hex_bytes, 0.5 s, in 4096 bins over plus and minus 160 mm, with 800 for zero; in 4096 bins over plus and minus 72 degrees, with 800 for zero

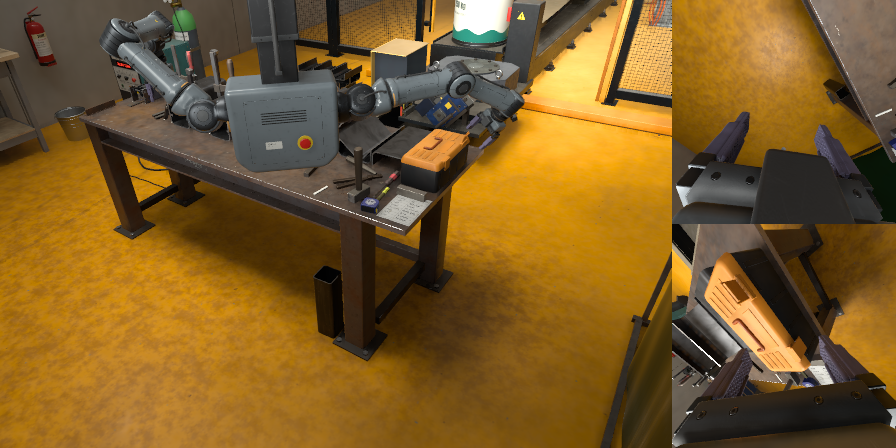R 541 888 1848, -46 82 33, 38 52 -77, 94. L -694 668 1852, 0 100 0, 99 0 12, 94. Base. Camera 1116, -2 58 82, 100 4 0

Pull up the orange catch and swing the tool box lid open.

728B05A11885783BE9000800800800800800800000800800800
